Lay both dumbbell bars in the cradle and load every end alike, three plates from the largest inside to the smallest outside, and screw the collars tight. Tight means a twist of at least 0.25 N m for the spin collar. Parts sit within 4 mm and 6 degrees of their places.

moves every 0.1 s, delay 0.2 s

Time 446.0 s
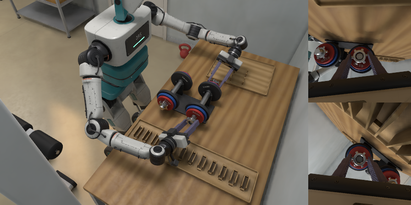C549 R539725416561522576426550544055e432714399 L575725477444551434583527451055e556704568

R500500500507500512500 L500500500493500488500
R500500500508500514500 L500500500492500486500
R500500500508500514500 L500500500492500486500
R500500500508500514500 L501500500492500486500
R500500500509500514500 L501500500491500486500
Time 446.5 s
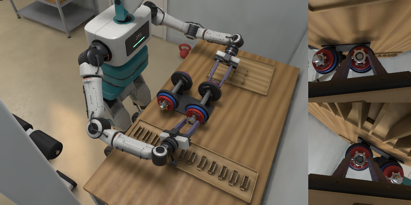C549 R539725416556525579418529549055e436711398 L575725477455553428586504449055e553708576

R500500500509500515500 L501500500491500486500
R500500500508500515500 L501500500491500486500e489511514
R500500500508500514500 L501500500491500486500e489512513
R500500500508500514500e509492497 L501500500491500486500
R500500500508500514500 L501500500491500486500
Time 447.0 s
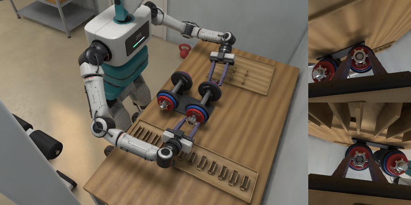C549 R539725416549526584414496551055e442709397 L575725476470551419582471451055e548713585

R500500500508500515500 L501500500491500486500
R500500500509500515500 L501499500491500487500
R500500500509500514500 L501499500492500487500
R500500500507500513500 L501499500492500487500
R500500500506500510500 L501499500493500490500
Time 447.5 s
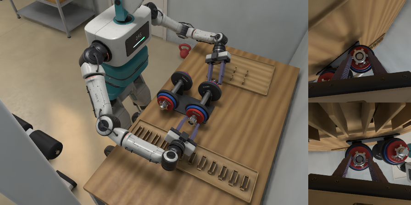C549 R539725416541524588420464548055e448705397 L575725476482543412570443458055e541718592

R500500500504500507500 L501499500496500493500
L501499500498500497500
hold
hold
R500500500500500500515 L501499500500500500515
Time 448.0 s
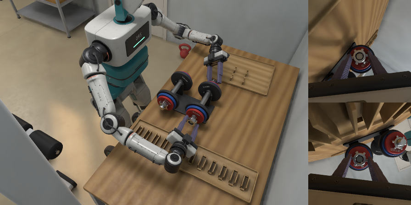C549 R539725416538522590426450544055e451704397 L575725476488538408561430463055e538720594

hold
hold
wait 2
L499501500
R500500500499500499500 L499501500501500502500
R500500500498500496500 L499501500502500504500
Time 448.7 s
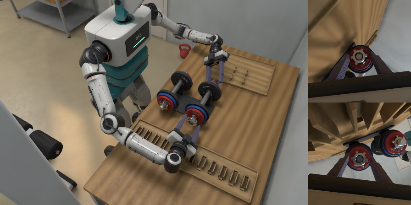C549 R539725416538522590426450544070e451704397 L576724476488538408561430463070e538720594

R500500499496500493500 L500500500504500507500
R500500499493500489500 L500500500507500512500
R500500500492500486500 L500500500508500514500
R501500500492500485500 L499501500509500514500
R501501500492500486500 L499500500509500514500
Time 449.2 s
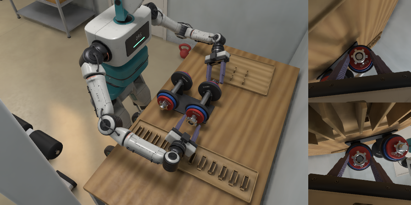C549 R539725416542524587419468548070e447706397 L576725476481544412572445457070e543717591

R500500500491500486500 L499500500509500515500
R500500500491500485500 L499500500509500515500
R500500499492500485500 L499500500508500514500
R500500499492500486500 L499500501508500514500
R500500500492500486500 L500500501509500514500
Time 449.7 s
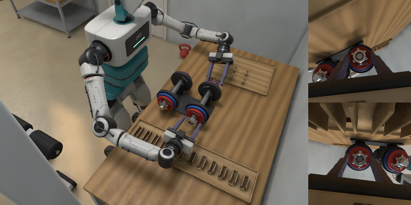C549 R539725416550526583414500551070e440709397 L575725476468551420583475451070e549712583

R500500500492500485500e489503500 L500500500509500514500
R500501500492500485500 L500501500509500514500
R500501500492500486500 L499500500509500514500
R500500500492500486500 L499500500509500514500
R500500500492500487500 L499500500508500513500
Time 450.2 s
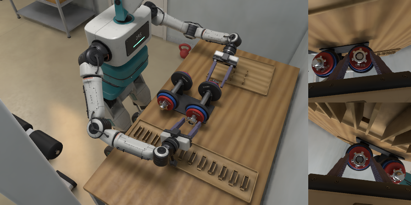C549 R539725416557524579419532549070e435712397 L575725477453553429586508449070e554707574

R500500500494500490500 L500500500506500510500
R500499500496500493500 L500500500504500506500
R500500500
hold
L500500500500499500500
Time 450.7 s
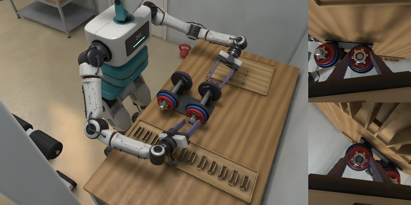C549 R539725416561522576426550544070e432714398 L575725477444551435583527451070e556704568

R500500500500500500460 L500500500500499500460
R500500500500500500460 L500500500500500500460
R500500500500500500460 L500500500500500500460
R500500500500500500460
R500500500500500500490
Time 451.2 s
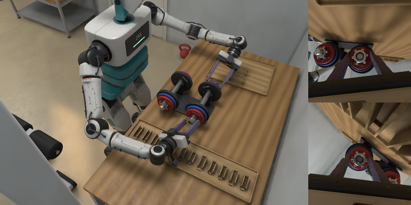C549 R539725416561522576426550544055e432714398 L575725477445551434583527451070e556704569

R500500500500500500490 L499499501500501500490
R500500500501500501490 L500499501499501499490
R500500500503500504500 L500500500497501496490
R500500501505500508500 L500500500495501493500
R500500501507500511500 L500500500493501489500
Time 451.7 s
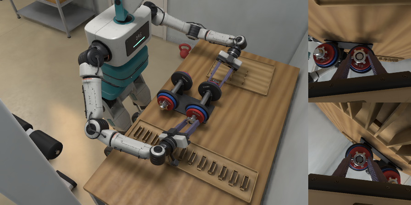C549 R539725416560523577424547545055e432713398 L575725476447552433584524451055e556705570

R500500501508500513500 L500499500492501487500
R500499501509500514500 L500499500491501486500
R500499501509500515500 L500499500491501486500
R500499501509500514500 L500499500491501486500
R500499500508500514500 L500499500491501486500
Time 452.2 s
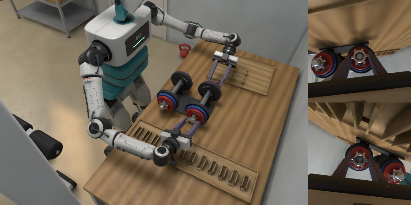C549 R539725416554525580416519550055e437710397 L575725476460553425586495450055e552709579

R500499500508500514500 L501500500491501486500e490511512
R500499500509500514500 L501500499491501486500e489511511
R500499500509500514500 L501500500491501486500e489509512
R500499500509500514500 L501500500491501486500
R500499500509500514500 L501500500491501486500
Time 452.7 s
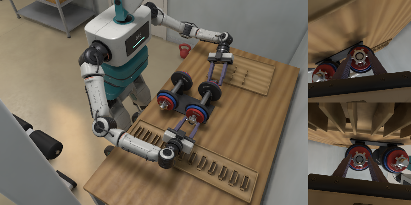C549 R539725416546526585415487551055e443707397 L575725476474549417580463453055e546714587

R500499500509500514500 L501500500492501486500
R500499500509500514500 L501499500492500486500
R500499500508500513500 L501499500492500487500
R500499500506500510500 L501500500494500489500
R500499500504500507500 L501500500496500493500
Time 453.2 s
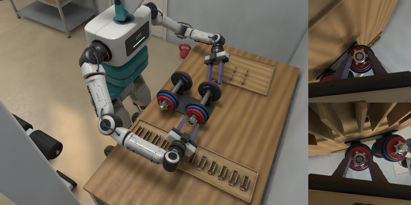C549 R539725416540523589423456546055e450705397 L575725476486540409566436461055e540719593

hold
hold
L501500500500500500500
hold
hold
hold
hold
R500498499500500500515 L501500500500500500515
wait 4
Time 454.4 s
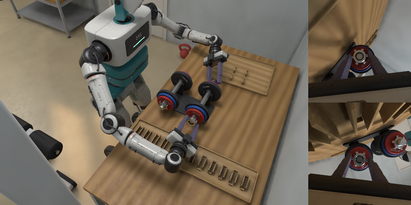C549 R539725416538523590426450544055e451704398 L575725476488537408562430464055e538720594

hold
R500502501500500499500 L499501500501500501500
R500502501498500496500 L499500500503500504500
R500501500495500493500 L499500500505500508500
R500500499493500489500 L500501500506500512500
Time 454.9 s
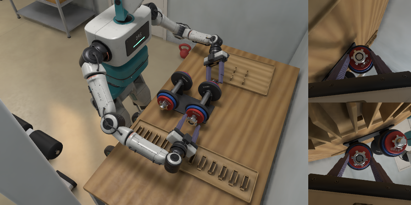C549 R539724416539522589425452545070e451704397 L575725476488538408563431463070e539719593

R500500499492500486500 L500501500508501514500
R501500500492500485500e486503497 L500500500509501514500
R500501500492500486500 L499500500509500514500
R500500500492500486500 L499500501509500514500
R500500500492500485500 L499500501509500514500
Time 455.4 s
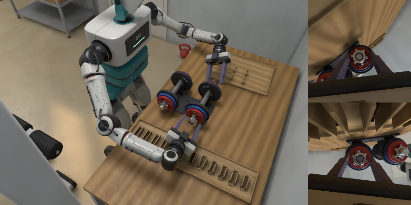C549 R539724416544525586416477550070e444706396 L576725476477547414576454455070e546715588

R500500499491500485500 L499500500508500515500
R500500500491500486500 L499500500508500515500
R501500500492500486500 L500500500509500514500
R501500500492500486500 L499500500509500514500
R500500499492500486500 L499500500509500514500
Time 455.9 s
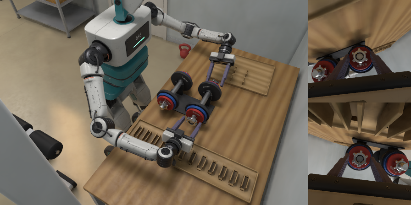C549 R539725416552526582414510551070e438710396 L575725476463552423585485449070e551710580

R500500499492500485500 L499500500509500514500
R500500500492500485500 L500500500509500514500
R501500500492500487500 L500500500508500513500
R500500500494500490500 L500499500506499510500
R500500499496500493500 L500500500504499506500
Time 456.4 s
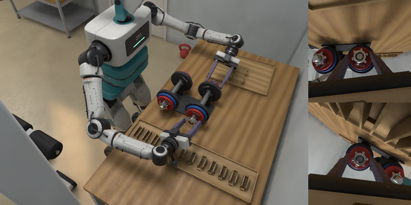C549 R539725416559523578422541547070e433713398 L575725476448552432584518449070e556705570

hold
hold
R500499501500500500460 L500499500500500500460
R500499501500500500460 L500500500500500500460
R500500500500500500460 L500500500500500500460
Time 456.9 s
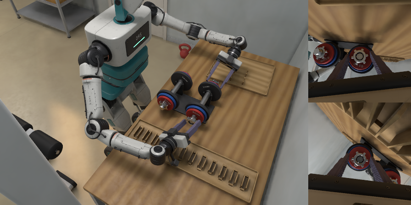C549 R539725416561522576426550544070e432714398 L575725476445551434583527451070e556704569

L500500500500500500460
R501499499500501500490 L500500500500500500490
R501499499500501500490 L500500500500501500490
R501499499501500500490 L500500500500501500490
R501499499502500502500 L500500500498500497500
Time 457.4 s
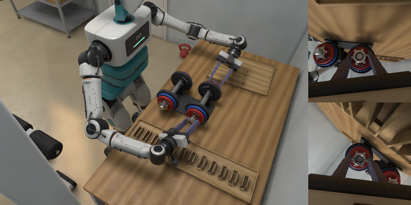C549 R539725416560523576425550544055e432714398 L575725476445551434583527451055e556704568

R501499500504501505500 L500500500496500494500
R501500500506501509500 L500500500494500491500
R500500500508501513500 L500500500493500488500
R500500500509501514500 L500500500492501486500
R500500500509501514500 L500500500491501486500
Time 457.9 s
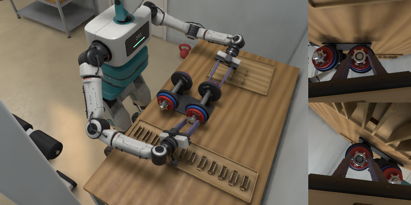C549 R539725416557524578419535548055e434712398 L575725476452553430586511450055e554707574

R500500500509501515500 L500500500491500486500
R501500500509501515500 L501500500491500486500
R500500500509501514500 L501500500491501486500
R500499500508501514500 L501500500491501486500
R500499500508501514500 L501500500491500486500e488510511
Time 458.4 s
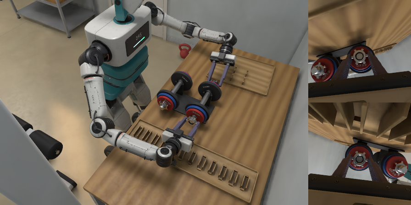C549 R539725416550526583414503551055e440709397 L575725476467552421584478451055e550711583

R500499500509501514500 L501500500492500486500e488511511
R500499500509501514500 L501500500492500486500
R500499500509500514500 L501500500491500486500
R500499500509500514500 L501500500491500486500
R500499500508501514500 L501500500492500486500
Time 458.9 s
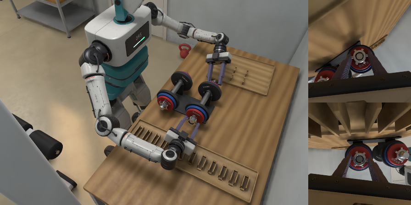C549 R539725416543525587418471549055e447706397 L575725476480545413574448457055e543716590

R500499500507501512500 L501500500493500488500
R500499499505500509500 L501500500495500491500
R500499499503500505500 L501500500497500496500
L501500500499500499500
hold
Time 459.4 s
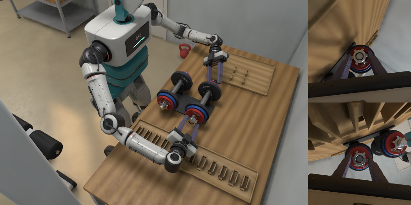C549 R539725416538523590426450544055e452704398 L575725476488537408562430464055e538720594

hold
R500499499500501500515 L501500500500500500515
hold
hold
hold
hold
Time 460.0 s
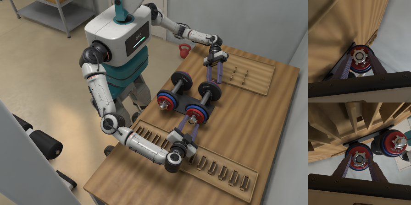C549 R539725416538523590426450544055e451704398 L575725476489537408561430464068e538720594

R500501500500500500500
R500501501499500499500 L499500500501500502500
R500501501498500496500e495499498 L499500500502500504500
R500501500496500492500 L500500500504500507500
R500500500493500489500 L500500500507500512500
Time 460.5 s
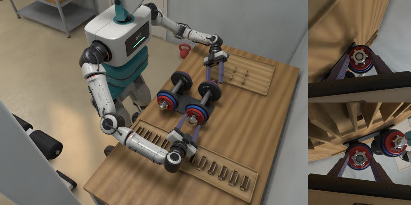C549 R539724416539523589424453545070e450704397 L575725476487538409563432463070e539719593

R500501500492500487500 L499501501509500514500
R500500500492500485500 L499500501509500514500
R500500499491500485500 L499500500509500514500
R500500499491500486500 L499500499508500515500
R500501500492500486500 L500500500508500515500
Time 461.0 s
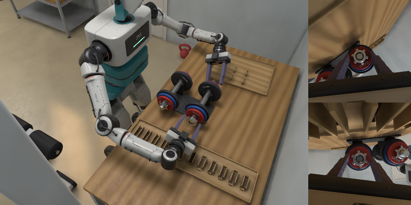C549 R539724416545525585416481550070e444707396 L575725476477548415578457454070e546714588

R500500500492500485500 L499501500509500514500
R501500500492500485500 L499500500509500514500
R500500500492500486500 L500500500509500514500
R500500500492500486500 L500500500508500514500
R500500500491500486500 L500500501508500514500
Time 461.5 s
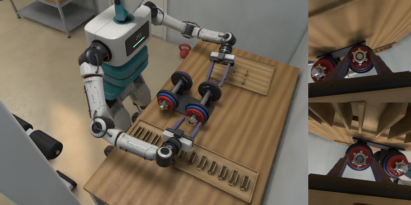C549 R539725416553525581415513551070e438710397 L575725476462552424586488450070e551710580

R500500500491500486500 L500500501509500514500
R500500500492500485500 L500500500509500514500
R501500499493500486500e492504501 L499500499508500513500
R501500499494500490500 L499500500506500510500
R500499500496500494500 L500500500504500507500
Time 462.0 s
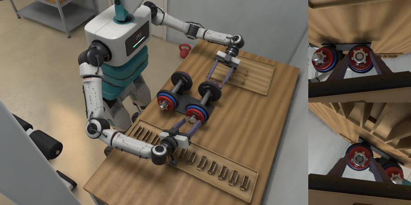C549 R539725416560523577423544546070e433713398 L575725476448552432584520450070e555705571

R500500500498500497500 L500500500502500503500
hold
hold
R500500500500500500460 L500500500500500500460
R500500500500500500460 L500500500500500500460
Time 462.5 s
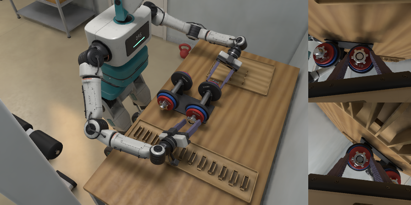C549 R539725416561522576426550545070e432713398 L575725476444551434583527451070e556704568

R500500500500500500460 L500499500500500500460
hold
R500499500500500500490 L500500501500500500490
R500499500500500500490 L500500500500500500490
R500499500501500501490 L500500500499500499490
R500499500503500504500 L500500500497500496500
R500499500505500507500 L501500500495500492500
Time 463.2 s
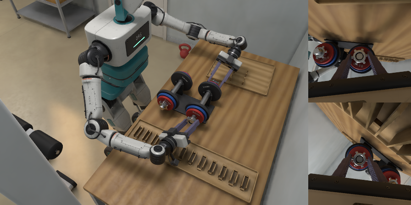C549 R539725416560523576425549544055e432713398 L575725476445551434583526451055e556704568

R500500500507500511500 L501500500493500489500
R500500500509500514500 L501500500492500487500
R500499500509500514500 L501500500491500486500
R500499500509500514500 L501500500491500486500
R500499500509500514500 L501500500491500486500
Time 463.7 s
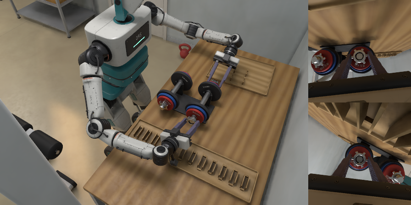C549 R539725416555525580417526549055e436711397 L575725476456553427586501449055e553708576

R500499500509500514500 L501500500491500486500
R500500500509500514500 L501499500491500486500
R500500500509500514500 L501499500491500486500
R500499500508500514500 L501499500491500486500
R500499500508500514500 L501499500491500486500
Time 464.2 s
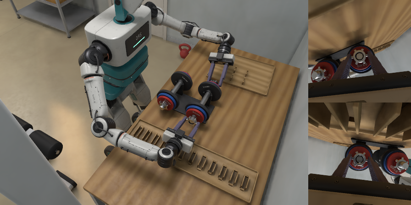C549 R539725416548526584414493551055e442708396 L575725476471550419582469452055e548712585

R500499500509500515500 L501499500491500486500e487511511
R500499500509500515500 L501499500491500486500
R500499500508501514500 L501499500491500486500
R500499500507501513500 L501499500492500487500
R500499500506500510500 L501500500493500490500
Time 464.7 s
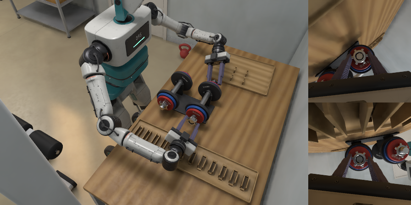C549 R539725416541524588421462547055e448705397 L575725475484542411569440459055e542717592

R500499500504500507500 L501500500495500493500
hold
hold
R501499500500500500515 L500500500500500500515
hold
hold
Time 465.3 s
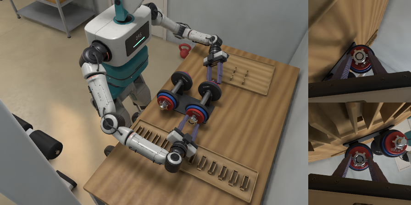C549 R539725417538523590426450544055e451704398 L575725475488537408561430464055e538719594

L500500500500500501500
hold
hold
hold
R499501500499500497500 L499501500502500503500
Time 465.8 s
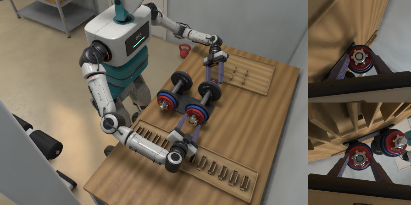C549 R539724416538523590426450544070e452704398 L575725475488537408562430464070e538719594

R499500500497500494500 L499501500504500506500
R500500500494501491500 L500500500506500509500
R500501500492500488500 L500500500507500513500
R500500499492500486500 L499500500508500514500
R500500499492500485500e487503497 L499500500509500514500
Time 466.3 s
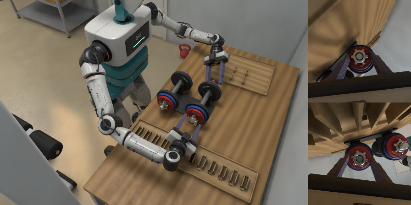C549 R539724417542525588420464548070e448706397 L575725475483543411571443459070e542717591

R500500500491500485500 L500500500509500514500
R500501500491500486500 L500500500509500515500
R500501500492500486500 L500501501509500515500
R500500500492500485500 L499500501508500514500
R500500499492500485500 L499500500508500514500
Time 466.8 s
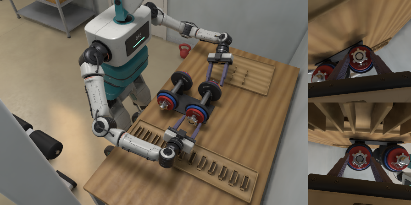C549 R539725417549526583414496551070e441708396 L575725475469551419583473451070e549712584

R500500499492500486500 L499500500509500514500
R500501500492500486500 L500500500509500514500
R501500500492500485500 L500500500509500514500
R501499499491500486500 L499500500508500514500
R500500499491500486500 L499501501508500514500
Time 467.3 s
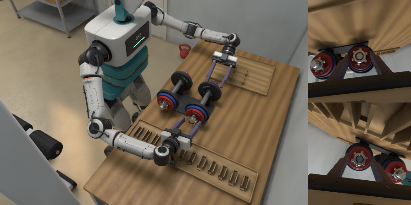C549 R539725416556524579418529549070e435712397 L575725475455553428586505449070e554707575

R500500500493500488500 L500500501507500512500
R500500500496500491500 L500500500506500508500
R500499500498500495500 L500500499503500504500
hold
L500499500500500500500
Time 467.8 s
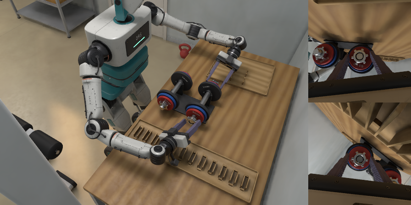C549 R539725416561522576426550545070e432714399 L574725476445551434583527451070e556704568

R500500500500500500460 L500500500500500500460
R500500500500500500460 L500500500500500500460
R500500500500500500460 L500500500500500500460
L500500500500500500460
L500500500500500500490
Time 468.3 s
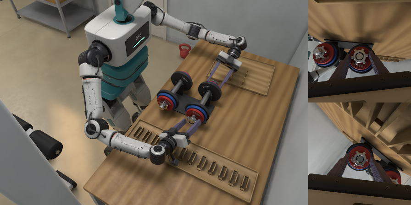C549 R539725416561522576426550545070e432714399 L574725475444551434583527451056e556704568

R500500500500500500460 L500500500500500500490
R501500500500500500490 L500500500500500500490
R501500500501500503490 L500500500499500497500
R501500500503500506490 L500500500497500494500
R500500500506500510500 L500500500494500491500
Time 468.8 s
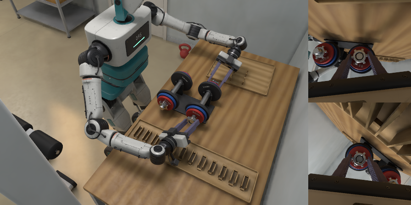C549 R539725416560522577425548545055e432714398 L574725475445551434583525451055e556704569

R500500500508500513500 L501500500492500487500
R500500500508500514500 L501500500491500486500
R500500500509500514500 L501500500491500486500
R500500500509500515500 L501500500492500486500
R500499500509500515500e509491496 L501500500491500486500
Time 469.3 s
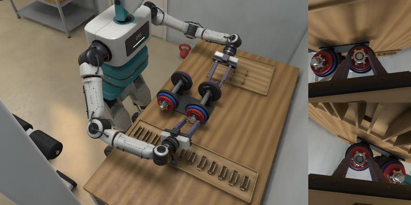C549 R539725416555525580416523550055e436711397 L575725475458553426586498449055e553708578

R500500500508500514500e509491497 L501500500491500486500
R500500500508500514500 L501500499492500486500
R500500500508500515500 L501500499492500486500
R500500500508500515500 L500500499491500486500
R500500500508500514500 L501500500491500486500e487511511
